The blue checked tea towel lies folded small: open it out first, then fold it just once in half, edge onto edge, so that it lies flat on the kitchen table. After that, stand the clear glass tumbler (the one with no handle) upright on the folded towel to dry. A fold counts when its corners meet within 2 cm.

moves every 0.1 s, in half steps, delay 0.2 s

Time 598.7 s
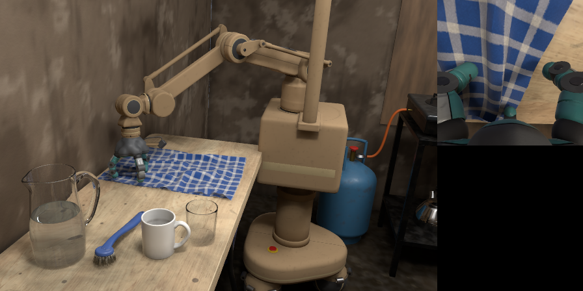C521 R435643556505599487455491411097t500441620i551529619m449529620e513547618

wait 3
Rt500498500i502501500m498501500
Rt500494500i505503500m494503500
Rt500489499i507504500m490506499
Rt500486499i508505500m487507499
Rt500487499m488507499
Rt500491499m491505499
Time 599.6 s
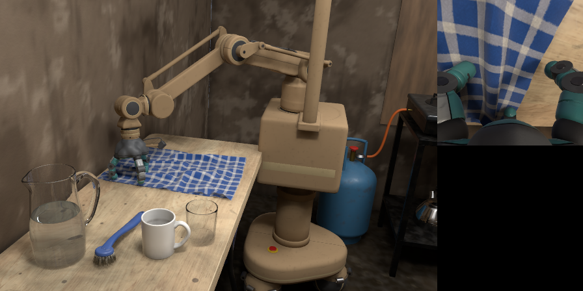C521 R435644555506599487455492411109t500435620i556532620m444532620e513549618

Rt500494499m494503499
Rt500499500i499499500m501500500
Rt500507502i492496502m510495503
R500500500t500515503i485491502m518490504
R500500497t500520503i478488500m524486502
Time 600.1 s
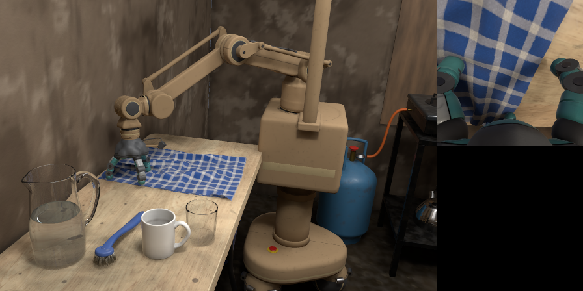C521 R435644555506599487455492411126t500424619i559534620m435538619e513549618

R499500496i484491500m518490501
R499502496t500509500i492496499m510494499
R499504496t500507498i497498498m505497498
Rt500508498i498499498m503498498
R499502496m502499498
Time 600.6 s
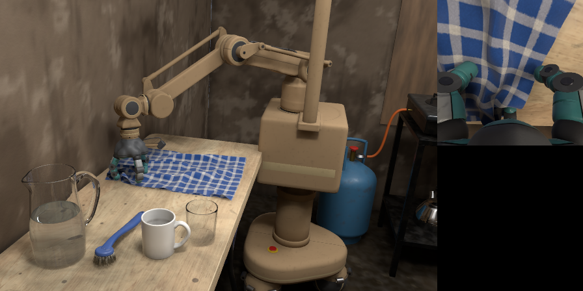C521 R435643555506599488455492411083t500442621i540523621m456525621e513550618

R499500496t500507499i499499500
R499500496
R499500496
Rt500502500m501500500
R500500497
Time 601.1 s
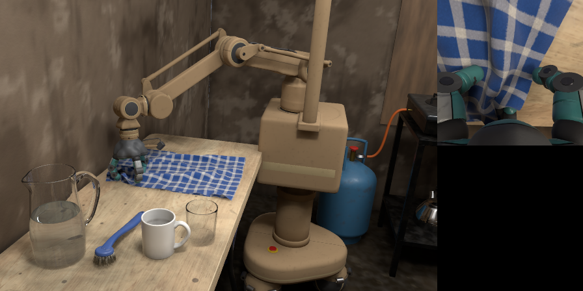C521 R435644554506599488455492411074t500450619i538522619m459524619e513551618

R500498497
R497498497
Rt500501500
R499500499
hold
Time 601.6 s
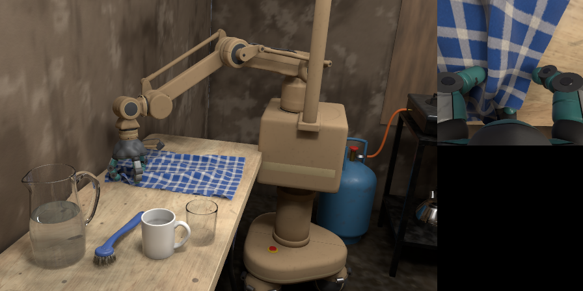C521 R434644553506599487455491411072t500452619i538522619m459524619e513552617

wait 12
Rt500499500i501501500m499501500
Rt500495501i506504501m495503501
Rt500490500i512507500m490506500
Rt500489500i513507500m489506500
Rt500489500
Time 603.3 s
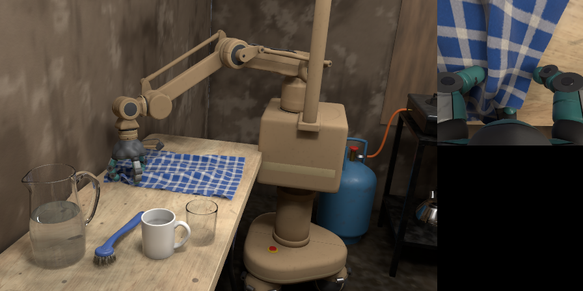C521 R434644553506599487455491411077t500450620i541524620m457525620e513552617

Rt500492500
Rt500494500
Rt500496499
Rt500498499
Ri499499500m501499500
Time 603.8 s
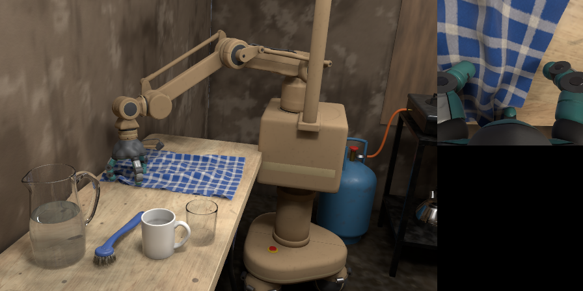C521 R434644553506599487455492411101t500438620i551530620m448530619e513552617

Rt500504500i495497500m505497500
Rt500507501i491495500m509495500
Ri493496500
Rt500505500m505497500
Rt500504500
Rt500504500i498499500
Rm501499500
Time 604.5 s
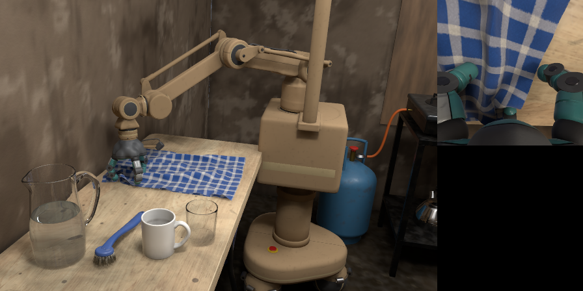C521 R434644553506599487455492411085t500443620i544526620m456526620e513552617

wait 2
R500502500500500500500
R500504500501500499500
hold
Rt500501500
hold
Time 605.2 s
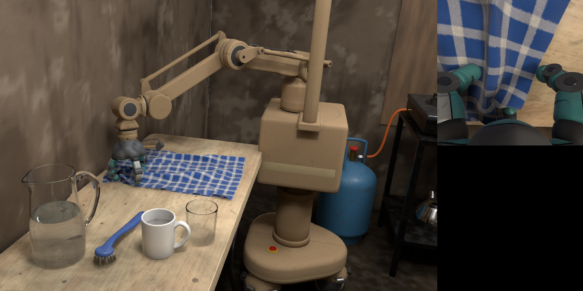C521 R434644553507599488455493411082t500446620i543525620m456525619e513553617

hold
Rt500499500i501501500m499501500
Rt500494501i508504501m493504501
Rt500487500i515508500m486508500
Rt500486500i516509500m484509500
Rt500487499m485509499
Rt500491499m487507498
Rt500493499m490505498
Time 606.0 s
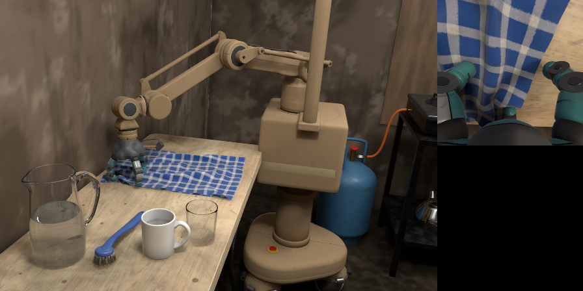C521 R434644553507599488455493411108t500434620i556532621m446531620e513553617

hold
Rt500498500m499501500
Rt500505501i495497501m508496502
Rt500511502i489494502m515491503
Rt500516502i482490501m521488502
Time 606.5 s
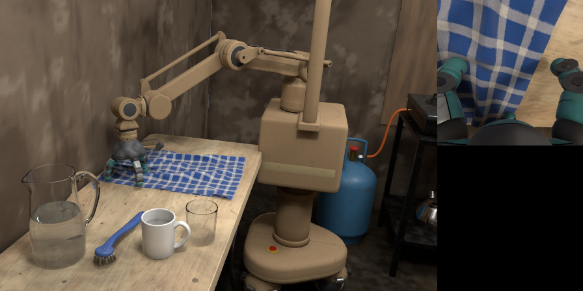C521 R434644553507599488455493411123t500428619i560535620m436537619e513553617

hold
Rt500508500i493496499m511494500
Rt500506499m506497499
Rt500506498i499500498
Rt500506499m502499499
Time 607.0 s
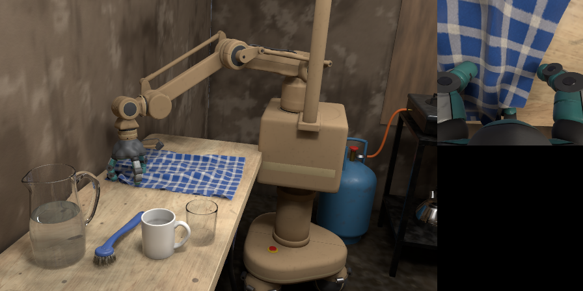C521 R434644553507599489455493411088t500441621i544525621m454527621e513553617

Rt500505499i499499499m502499499
Rm502499499
Rt500503500
hold
hold
Rt500499501i502501501m499501501
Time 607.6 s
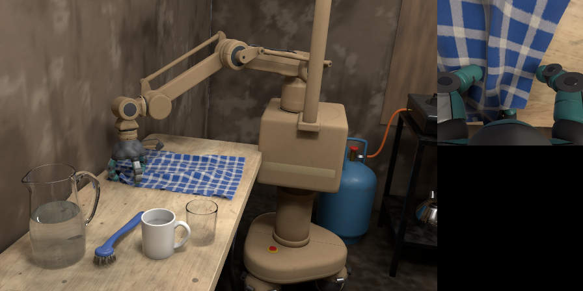C521 R434644553507599488455493411081t500448620i543525619m457525619e513553617

Rt500489502i510506502m490506503
Rt500480501i520512501m483510502
Rt500478500i522512499m481511500
Rt500481498m478512497
R500506500t500485496m481511495
Rt500489496m486508494
Rt500492496m491505495
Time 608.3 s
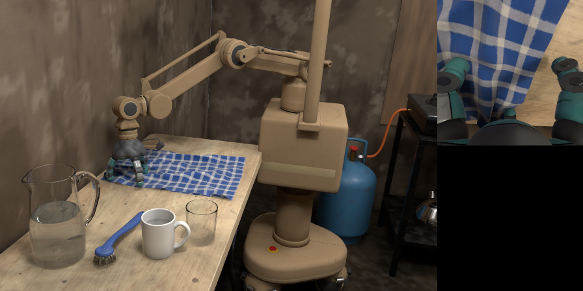C521 R434644553506599488455492411123t500427621i564537621m439535621e513553617

Rm495503497
Rt500499500m503498502
Rt500501501m506496503
Rt500503501
Rt500504502i499499501m504497503
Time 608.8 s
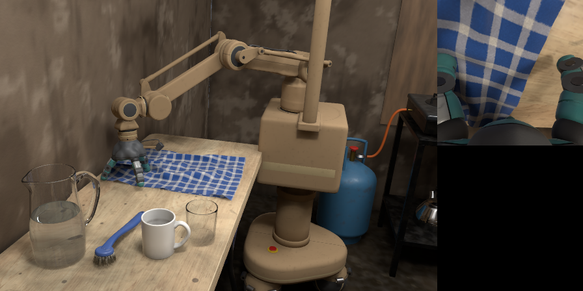C521 R434644553507599488455493411133t500416617i567539620m427542617e513553617

R500490500t500508503i495497502m506496503
R500470500t500510504i491495503m509495504
R501456501
R507456504500502503500t500499500i504502499m498501499
R509466506503508506500
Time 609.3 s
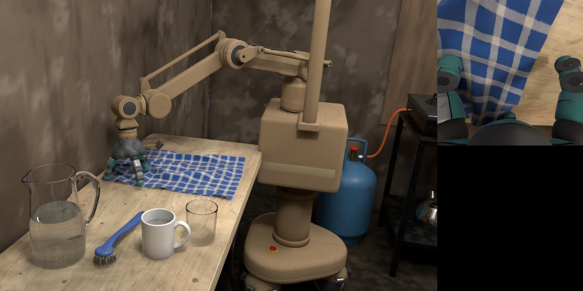C521 R434642553507599488455493411129t500423620i563536621m435538621e513552617

R511476505507512510500t500496498
R511484505507514513500i503502498
R513486507507516513500
R513488510507516513500
R513488510507516513500
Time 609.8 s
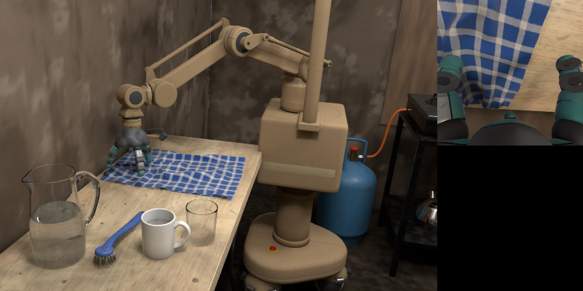C521 R436634554500600491449493414133t500423620i566538620m434538620e516541618

R514488508509516514500
R516488507509516514500
R513490507509514511500
R510490507507512510500
R509492506504508507500
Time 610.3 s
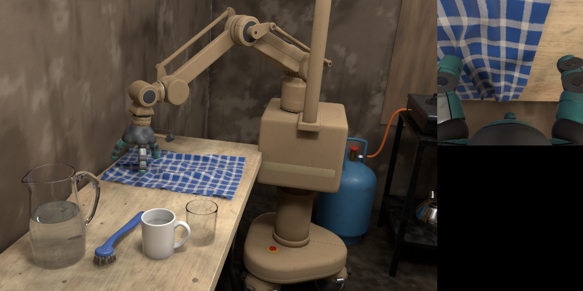C521 R440631557486599500437491423133t500422619i567539619m433539620e522531617

R506496503501504504500
hold
hold
hold
R500498497499504501500t500504500i497498500m502499499
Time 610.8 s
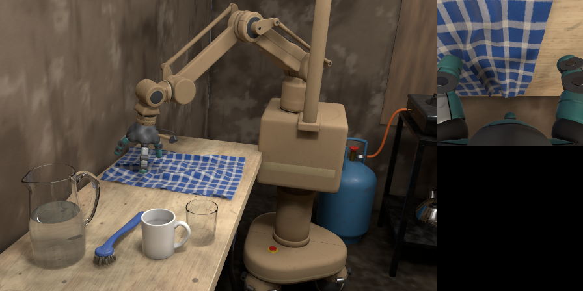C521 R441630558482598503433490426133t500422619i567539619m433539620e523529616

R497498494500508503500t500507500i494496500m505497499
R497500494499510504500t500510500i491495500m507496499
R497500494497510503500t500511500i491495500m509495500
R498500493497510503500t500511500i490494500m509495500
R498500493499510504500t500511500i490494500m510494500
R498500493499510504500t500512500i490494500m510494500
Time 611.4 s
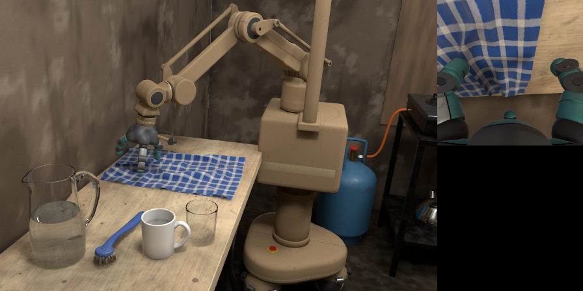C521 R440630556480598503428488431113t500434620i557533620m442534620e524530616

R497498494499510504500t500512500i490494500m510494500
R497498494497510503500t500512500i490494500m511494500
R497500494497510503500t500501500i496498500m505497500
R497500494499510504500t500505499i493496499m508496499
R498498493499508504500t500502500i499499500m501500500
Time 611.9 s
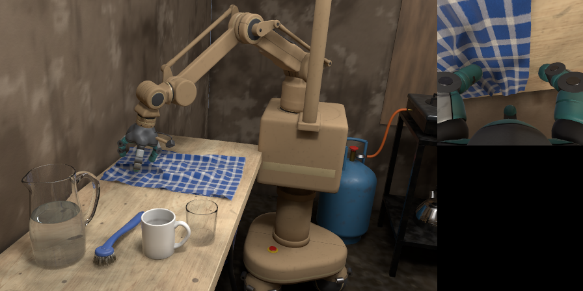C521 R439630554477597504423484439080t500451620i544525620m455526620e524531615

R498498493499508504500t500505500i497498500m503498500
R497500494497510503500t500504499i495497499m505497499
R497500494497510503500t500511498i485491496m515491496
R497500494499510504500t500501500i499500500m501499500
R498500493499510504500t500498501
